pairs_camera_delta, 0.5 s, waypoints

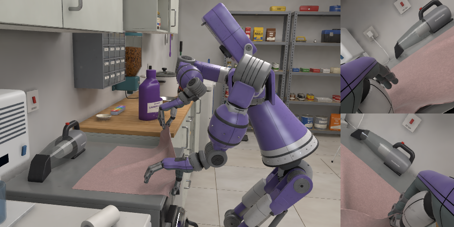R -24 57 1519, -19 96 20, -98 -19 -4, 0, tips 14 42 124, 21 49 125, 3 47 125, -13 47 122. L -32 246 1184, -47 85 22, 88 48 2, 88, tips 15 5 124, 21 -99 125, 4 -98 126, -13 -99 122. Camera 502, 2 -98 -21

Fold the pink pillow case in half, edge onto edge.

R: position x=+0 y=+0 z=+0 thumb thumb_x=+7 thumb_y=+40 thumb_z=-25 index index_x=-4 index_y=-26 index_z=-14 middle middle_x=+3 middle_y=-13 middle_z=-8 ring ring_x=+0 ring_y=+0 ring_z=+0 | L: position x=-5 y=-16 z=-3 grip=-1 thumb thumb_x=+0 thumb_y=+0 thumb_z=+0 index index_x=+0 index_y=+0 index_z=+0 middle middle_x=+0 middle_y=+0 middle_z=+0 ring ring_x=+0 ring_y=+0 ring_z=+0
